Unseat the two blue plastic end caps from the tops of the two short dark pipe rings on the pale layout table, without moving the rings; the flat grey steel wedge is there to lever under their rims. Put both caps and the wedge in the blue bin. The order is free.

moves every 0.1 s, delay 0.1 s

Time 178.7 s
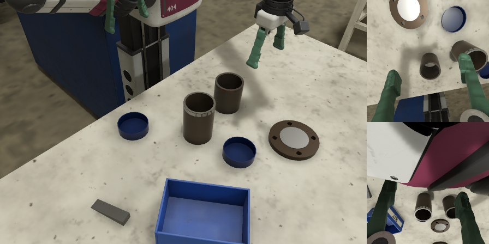C547 R466616449500600500571500571100e416583424 L555624424500600500429500429100e553584482

hold
R501500500
R505498497501503498500
R512496492501509495500
R520494485502514492500
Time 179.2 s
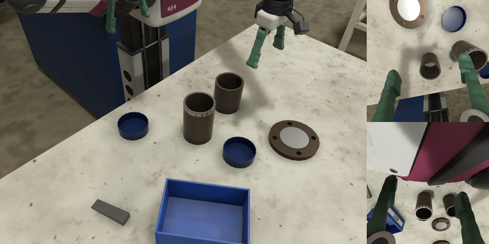C547 R468615448502600501573498568100e416583424 L555624424500600500429500429100e553584482

R526492478504519489500
R532490471505525487500
R535490461507530485500e506513489
R535491452509536485500e511522484
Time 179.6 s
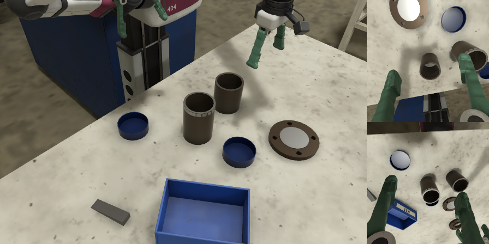C547 R481611434523597504591477534100e418588421 L555624424500600500429500429100e553584482

R534493443511541485500e510521487
R529499433512545486500
R522507426514547488500
R512516421515550490500
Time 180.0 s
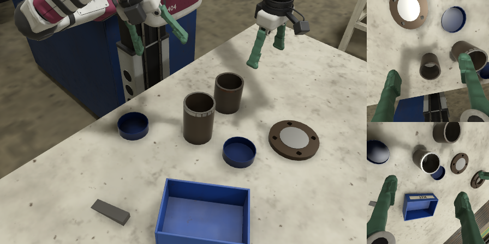C547 R493611405544590500584458466100e422598415 L555624424500600500429500429100e553584482

R501527419516551493500 L500500501
R490538421517551496500
R480547428517550498500
R471554438516548500500
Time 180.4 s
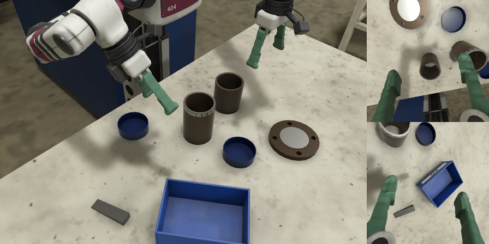C547 R490624375547588490539469413100e425607413 L555624424500600500429500429100e553585482

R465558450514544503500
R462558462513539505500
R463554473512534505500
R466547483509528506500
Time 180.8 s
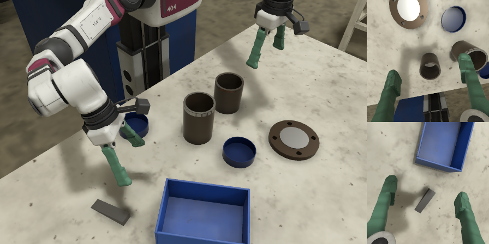C547 R474650355536592485479492402100e427617413 L555624424500600500429500429100e554585482

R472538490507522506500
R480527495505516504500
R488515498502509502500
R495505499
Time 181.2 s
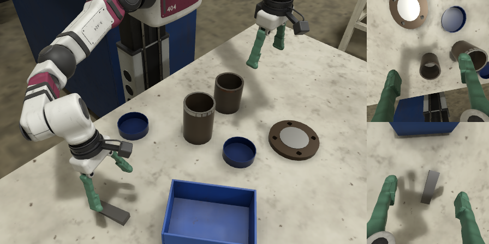C547 R463665351526596486452500412100e427622413 L555624424500600500429500429100e554585482

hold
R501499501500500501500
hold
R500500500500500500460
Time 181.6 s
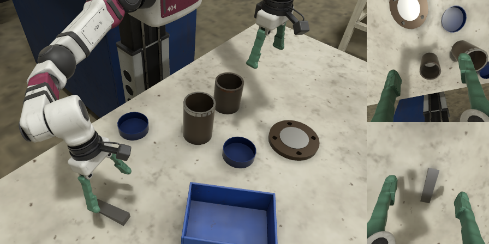C547 R462665351524596486451499413100e427622414 L555624424500600500429500429100e554585482

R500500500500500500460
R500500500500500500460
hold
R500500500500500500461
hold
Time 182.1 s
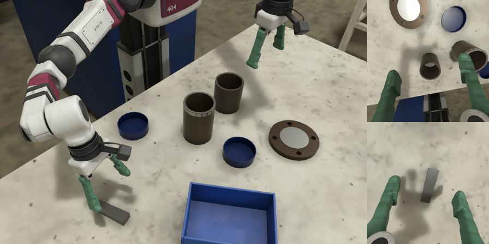C547 R462665351524596486451499413083e427622413 L555624424500600500429500429100e554585482

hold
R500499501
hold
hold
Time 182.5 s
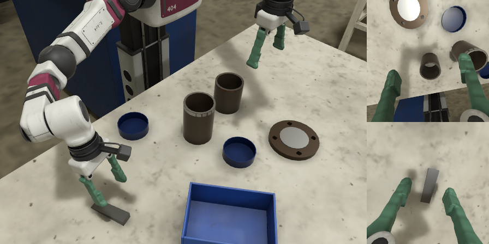C547 R462665351524596486451500413056e427622414 L555624424500600500429500429100e554585482

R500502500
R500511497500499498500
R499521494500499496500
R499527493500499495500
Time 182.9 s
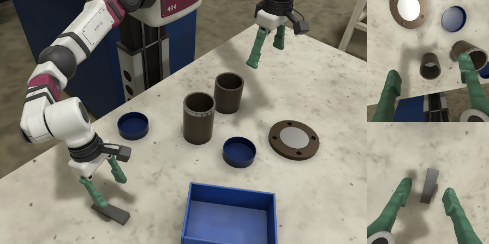C547 R462669350527595486451501413056e428625414 L555624424500600500429500429100e553585482

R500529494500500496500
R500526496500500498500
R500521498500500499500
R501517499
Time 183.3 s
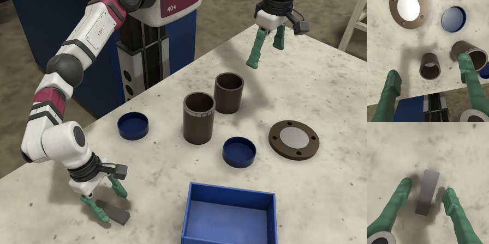C547 R462681348532594487452504412056e431630413 L555624424500600500429500429100e553585482

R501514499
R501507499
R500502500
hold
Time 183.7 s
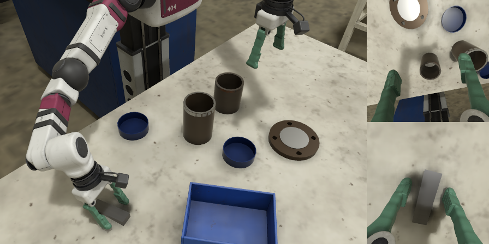C547 R462686348532594486452504412056e433632413 L555624424500600500429500429100e554585482

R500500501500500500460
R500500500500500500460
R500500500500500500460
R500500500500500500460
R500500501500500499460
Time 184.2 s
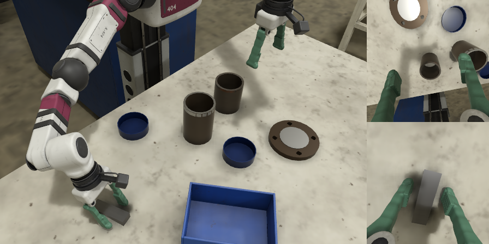C547 R462686348532594486452503412043e433632413 L555624424500600500429500429100e553585482

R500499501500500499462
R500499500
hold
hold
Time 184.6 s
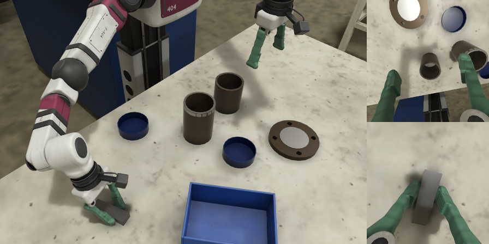C547 R462686348533594486452504412028e432632413 L555624424500600500429500429100e553585482

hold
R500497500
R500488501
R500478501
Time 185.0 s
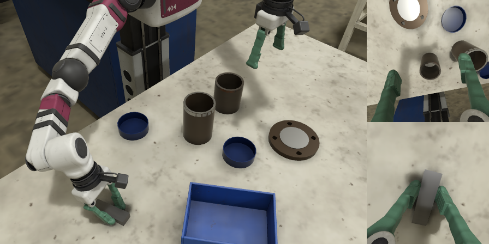C547 R462686348533594486452504412027e433632413 L555624424500600500429500429100e553585482

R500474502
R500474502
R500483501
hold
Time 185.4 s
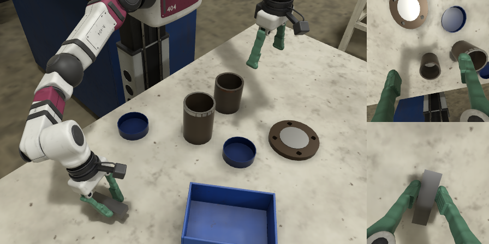C547 R462676348532594486452504412027e430627413 L555624424500600500429500429100e553585482

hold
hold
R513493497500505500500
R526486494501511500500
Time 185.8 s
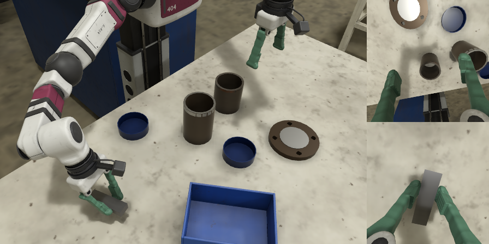C547 R462674348533594486452504412027e430627413 L555624424500600500429500429100e554585482

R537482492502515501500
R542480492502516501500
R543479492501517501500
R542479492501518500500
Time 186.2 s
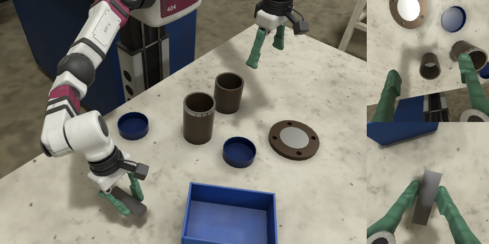C547 R479667343528594482432506427027e444624407 L555624424500600500429500429100e554585482

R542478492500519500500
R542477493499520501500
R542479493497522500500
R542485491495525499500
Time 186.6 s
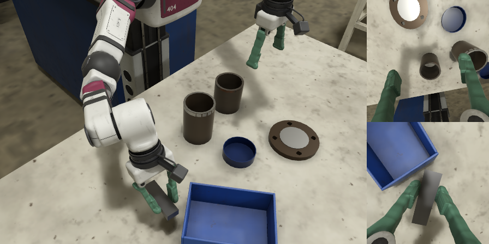C547 R498658339520595475413505450027e462618405 L555624424500600500429500429100e553585482

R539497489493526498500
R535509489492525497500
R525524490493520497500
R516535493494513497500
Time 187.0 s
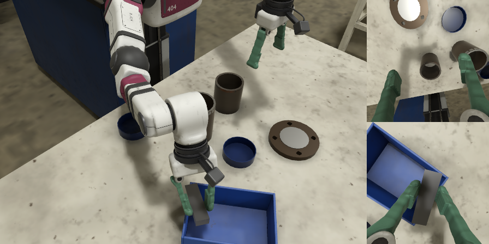C547 R513657335511592461402504482027e474616405 L555624424500600500429500429100e553585482

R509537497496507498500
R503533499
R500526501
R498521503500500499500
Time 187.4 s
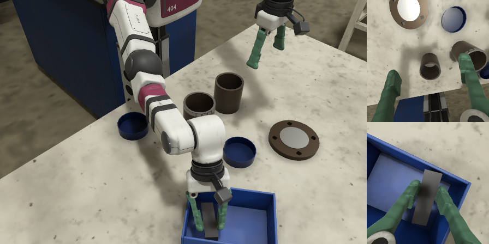C547 R518673332507589455400506495027e480620407 L555624424500600500429500429100e553585482

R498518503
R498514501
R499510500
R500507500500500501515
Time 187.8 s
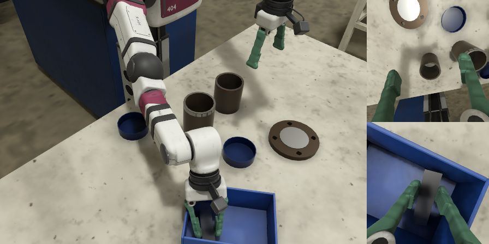C547 R517681333508589455400507495027e481623408 L555624424500600500429500429100e553585482

R500504501
R500502501500500500500e499501500
hold
hold
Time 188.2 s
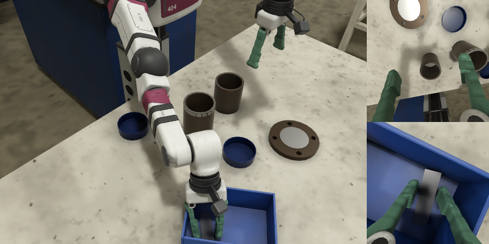C547 R517683333507589455400506495037e483620408 L555624424500600500429500429100e553585482

hold
hold
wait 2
R498497502501501500540
R497494504502502500540
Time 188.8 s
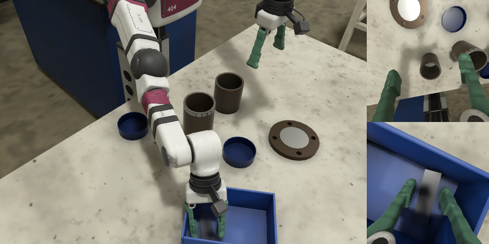C547 R517683333507589456400506496042e483620408 L555624424500600500429500429100e553585482

R496493505503502500540
R495493506504502500540
R494493506505502500540
R493495507505502501540
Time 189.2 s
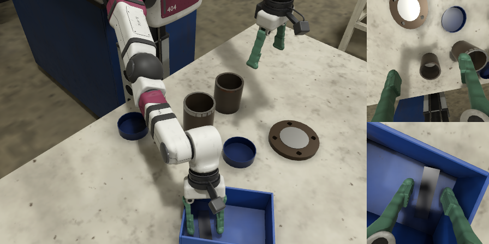C547 R515680336505592461400506500057e480623408 L555624424500600500429500429100e553584482

R493494507505503501540
R493495507506503501534
R493496507506503501500
R494496506506503501500
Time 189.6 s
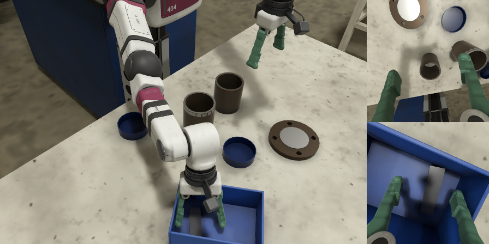C547 R512678339502595469400504505092e480620407 L555624424500600500429500429100e553585482

R496497504
hold
hold
hold
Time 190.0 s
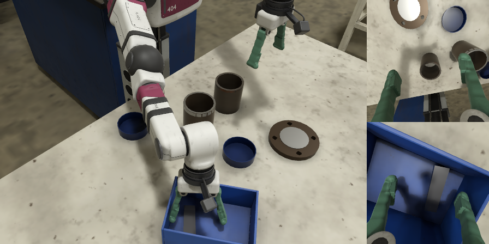C547 R512678340502596472400504506100e480617407 L555624424500600500429500429100e553585482

hold
R503490500500500500460
R505478500500499500460
R501467501501496499460
R495463504503491498500
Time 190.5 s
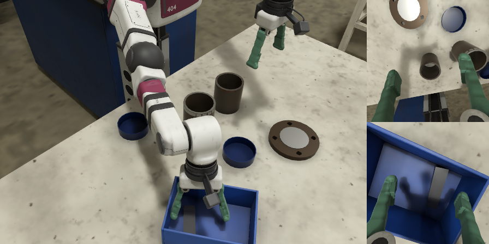C547 R513671339502596472400504505100e481615407 L555624424500600500429500429100e553585482

R487471510506482497460
R481481515507475496460
R479491519507471496460
R481496522506470496500
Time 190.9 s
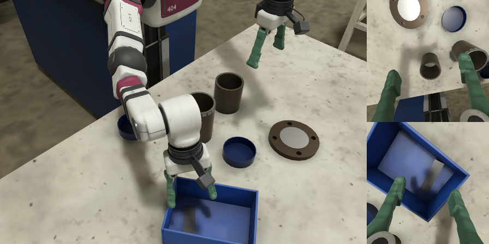C547 R505660345515597484405510470066e467619405 L555624424500600500429500429100e553585482

R483498524504470496500
R484499526503470496500
R484501527503470495500
R485502528502470495500
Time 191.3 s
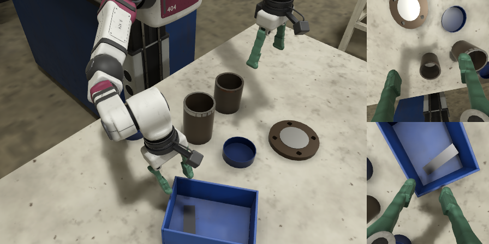C547 R498659356526597497428517432044e454624406 L555624424500600500429500429100e553585482

R486504530501470494500
R487505532500470493500
R488506533500470492500
R488507533499470491500
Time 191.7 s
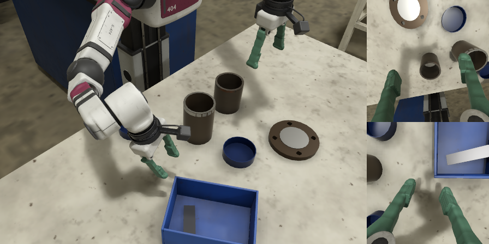C547 R494661368533594507462520410044e444628409 L555624424500600500429500429100e553585482

R486507533498471491500
R483506533497471491500
R480505533497471491500
R479504533497471491500
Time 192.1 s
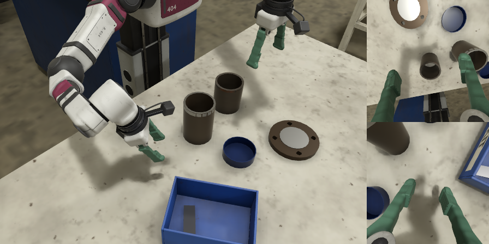C547 R486664385539590520513516402044e426630416 L555624424500600500429500429100e553585482

R479501534496471492500
R479499535496471493500
R479500537498471493500
R481504537499471493500
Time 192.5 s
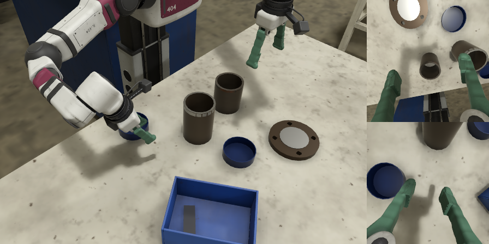C547 R477664400537587531555507417044e413623423 L555624424500600500429500429100e553585482

R486510533499476494500
R492515526500483495500
R496510515501491497500
R499503505
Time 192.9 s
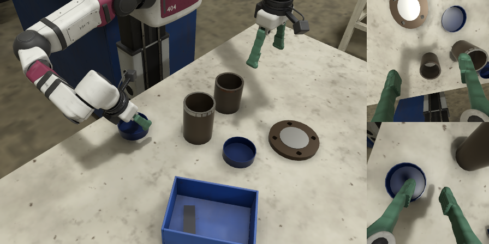C547 R473669411534585540575501434044e408621427 L555624424500600500429500429100e553585482

hold
hold
R501512500499501500500
R501525501
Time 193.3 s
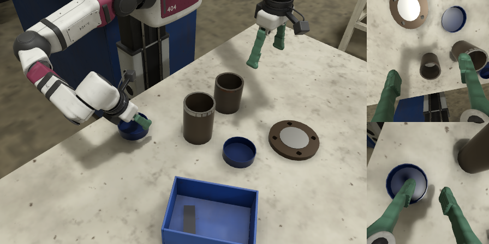C547 R473670411534585540575501434044e408621427 L555624424500600500429500429100e553585482

R502527502499501500500
R503524502
R503519502500501500500
R503515503
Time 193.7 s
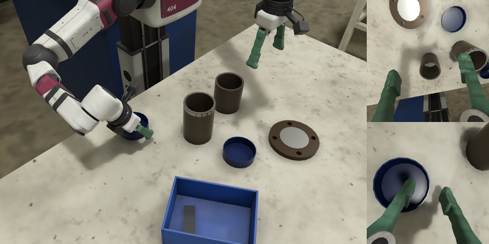C547 R474681412535585539574500433044e409632429 L555624424500600500429500429100e553585482

R502508503
hold
R500500500
R500500500500500500460
R500500500500500500460
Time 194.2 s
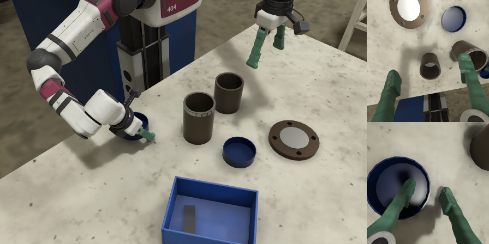C547 R475684413535585539574500433044e410636430 L555624424500600500429500429100e553585482

R500499500500500500460
hold
hold
R500500500500500500463
hold
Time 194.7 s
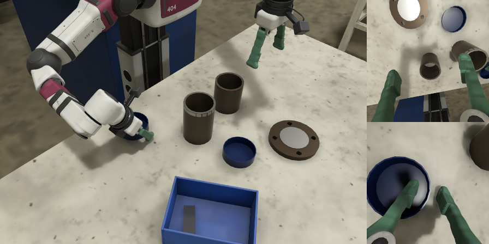C547 R475684413535585539574500433025e410636430 L555624424500600500429500429100e553585482

hold
hold
hold
hold
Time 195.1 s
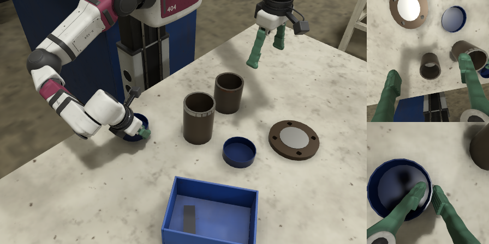C547 R475684413535585539574500433009e410636430 L555624424500600500429500429100e553585482

hold
R500498501
R500489500
R500479500
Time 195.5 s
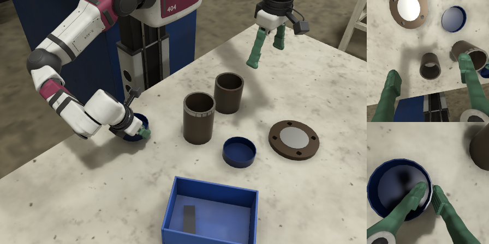C547 R475684413535585539574500433009e410635430 L555624424500600500429500429100e553585482

R500474501
R500476501
R500486501
hold
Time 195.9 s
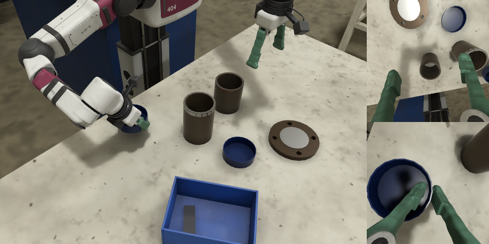C547 R475674413535586538574500433009e408626427 L555624424500600500429500429100e553585482

hold
R500500500
R501498498500501501500
R507494486500508503500
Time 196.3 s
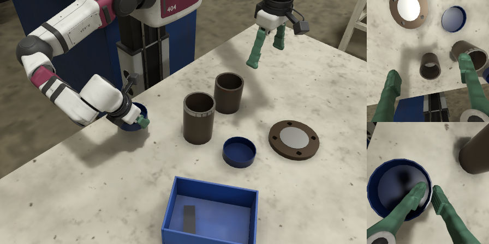C547 R475673413535585539574500433009e408625427 L555624424500600500429500429100e553585482

R514489473500515504500
R519486462498521505500
R521485455496525505500
R520484452495527504500
